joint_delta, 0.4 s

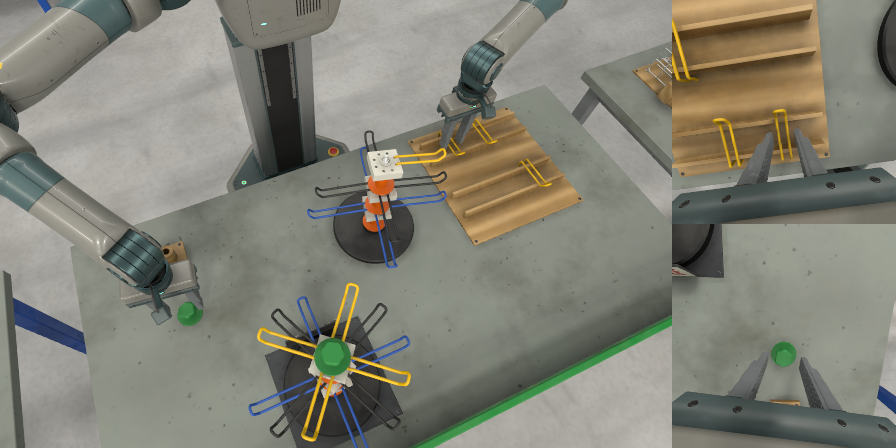R joints 91 60 -110 95 -92 70 -139, 592 -444 51, 0 0 -100, -12 -99 0, 57. L joints 80 66 -103 131 -108 76 68, 421 325 39, -1 0 -100, 0 -100 0, 38. Torso joints 722. Base. Camera 975 -267 944, -43 20 -88, 40 92 1

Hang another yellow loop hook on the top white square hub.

L480495494493474487506500 B500500500
